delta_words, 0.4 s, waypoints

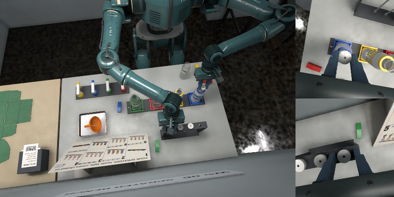R 94 831 149, 4 95 -30, -99 0 -13, 39. L 274 823 362, 4 95 -30, -99 0 -13, 25. Base. Camera 1021, -1 94 34, 100 1 0

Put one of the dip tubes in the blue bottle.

R up 1 L down 6 close 4 B500500500
